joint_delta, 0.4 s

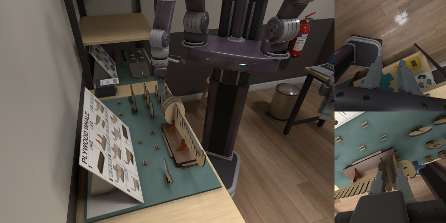R joints 8 18 28 110 1 24 56, 388 -230 243, 1 0 -100, -90 -44 -1, 26. L joints 43 16 32 113 2 20 -135, 287 400 229, 1 -1 -100, 100 0 1, 32. Torso joints 859. Base. Camera 1098 110 708, -74 -32 -59, -40 92 -1

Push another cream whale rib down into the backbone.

R626498501500493503538505 L500500500500499500501500 B500500500
